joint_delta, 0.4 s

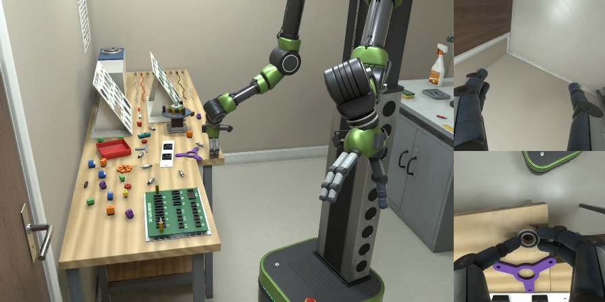R joints 6 1 65 -40 -78 -66, 397 -324 810, 0 0 -100, 29 96 0, 22, tips 0 -20 128, 12 19 131, -12 19 131. L joints 41 37 76 -30 -114 -46, 532 686 1184, 33 34 -88, -94 6 -33, 126, tips 0 75 145, 12 -74 147, -12 -74 147. Torso joints 843. Base. Camera 1101 1258 1654, -40 -81 -43, -90 44 1

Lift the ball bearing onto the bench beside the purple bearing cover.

R501505487498508506497t500501499i500499499m500499499 B500500500
